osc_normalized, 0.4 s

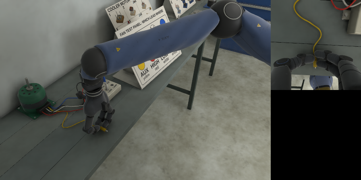R 978 -81 19, 0 0 -100, -27 -96 0, 1, tips 0 -15 158, 15 5 159, -15 12 160. Base. Camera 654 476 725, 23 -74 -63, -96 -29 -1

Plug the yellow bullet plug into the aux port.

[0.018, -0.069, 0.174, -0.040, -0.140, -0.014, 1.00, 0.000, 0.007, -0.002, 0.000, -0.011, -0.006, 0.000, -0.011, -0.003, 0.000, 0.000, 0.000]
